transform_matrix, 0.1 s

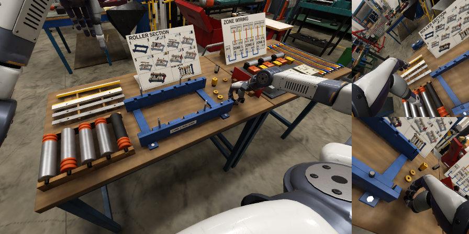R 520 -577 37, 0 0 -100, 100 0 0, 12, tips 14 32 124, 23 58 125, 6 60 125, -11 43 56, -22 41 51. L 623 -51 391, 0 0 -100, -100 0 0, 96, tips 15 12 123, 21 -106 124, 4 -106 125, -13 -107 122, -28 -104 102. Base. Camera 121 -36 545, 61 -31 -72, -45 -89 0
right matrix: 0.002 1.000 0.000 0.520 1.000 -0.002 0.000 -0.577 0.000 0.000 -1.000 0.037; gripper: 0.012; thumb: 0.014 0.032 0.124; index: 0.023 0.058 0.125; middle: 0.006 0.060 0.125; ring: -0.011 0.043 0.056; little: -0.022 0.041 0.051
left matrix: 0.001 -1.000 -0.001 0.623 -1.000 -0.001 0.001 -0.051 -0.001 0.001 -1.000 0.391; gripper: 0.096; thumb: 0.015 0.012 0.123; index: 0.021 -0.106 0.124; middle: 0.004 -0.106 0.125; ring: -0.013 -0.107 0.122; little: -0.028 -0.104 0.102
base: 0.000 0.000 0.000

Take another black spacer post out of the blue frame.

right matrix: 0.002 1.000 0.000 0.520 1.000 -0.002 0.000 -0.577 0.000 0.000 -1.000 0.036; gripper: 0.000; thumb: 0.015 0.043 0.121; index: 0.022 0.053 0.124; middle: 0.006 0.054 0.122; ring: -0.011 0.043 0.055; little: -0.021 0.041 0.052
